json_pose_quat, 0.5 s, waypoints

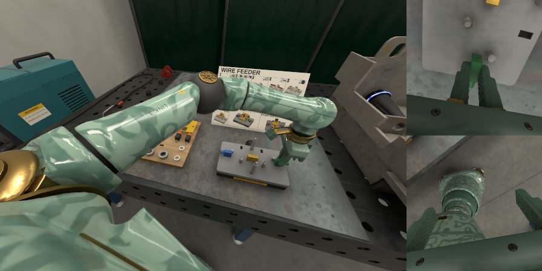R 335 -195 333, 0 0 -100, 0 -100 0, 110. L 551 -20 84, 1 0 -100, 93 36 1, 13. Base. Head 35 44. Camera 146 47 495, 59 41 -70, 57 -82 0
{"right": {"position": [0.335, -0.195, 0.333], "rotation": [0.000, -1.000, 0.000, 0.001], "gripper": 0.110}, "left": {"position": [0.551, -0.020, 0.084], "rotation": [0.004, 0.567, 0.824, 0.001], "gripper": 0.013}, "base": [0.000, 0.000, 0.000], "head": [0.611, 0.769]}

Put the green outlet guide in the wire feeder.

{"left": {"position": [0.552, -0.020, 0.076], "gripper": 0.007}}
